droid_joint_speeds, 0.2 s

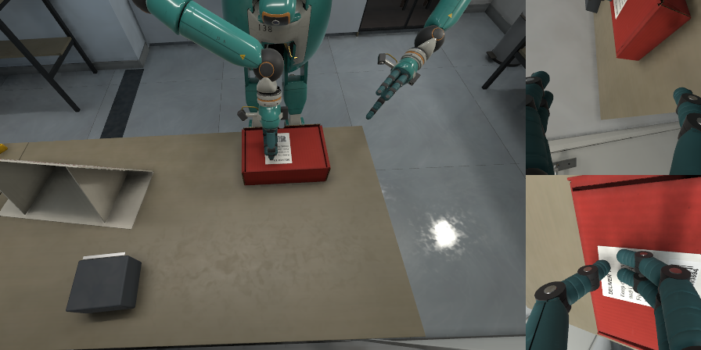R joints 100 36 -99 89 75 -60 -98, 549 -48 895, 37 0 -93, -93 0 -37, 7, tips 0 -12 145, 12 12 147, -12 11 147. L joints 24 91 -43 121 10 6 74, 454 251 964, 65 -67 -36, -37 14 -92, 126, tips 0 75 146, 12 -74 147, -12 -74 147. Torso joints 485. Base. Camera 979 -64 1491, -51 -1 -86, 3 100 -4

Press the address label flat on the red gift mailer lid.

[-0.03, -0.10, 0.05, -0.34, 0.12, 0.02, -0.28, 0.94, 0.000, 0.000, 0.000, 0.000, 0.000, 0.000, 0.000, -0.005, -0.001, 0.00, 0.00, 0.00, 0.00, 0.00, 0.00, 0.00, 0.00, 0.000, 0.000, 0.000, 0.000, 0.000, 0.000, 0.000, 0.000, 0.000, 0.000, 0.000, 0.000, 0.00]
